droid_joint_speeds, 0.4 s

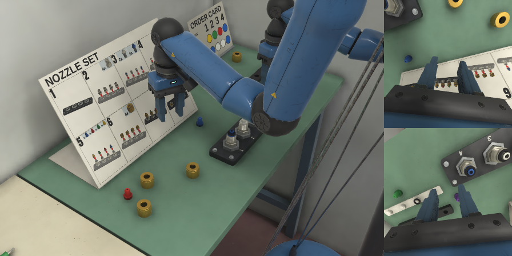R joints -4 -14 118 0 -104 20, 341 -194 98, 0 1 -100, 26 97 1, 40. L joints -10 7 100 0 -107 -18, 466 144 123, 0 0 -100, 47 88 0, 40. Torso joints 831. Base. Camera -109 891 812, 44 -65 -62, -82 -57 1

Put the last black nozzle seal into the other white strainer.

[0.73, 0.14, -0.36, 0.00, 0.22, -0.73, 0.58, 0.00, 0.00, 0.00, 0.00, 0.00, 0.00, 0.57, 0.000, 0.000, 0.000, 0.000]
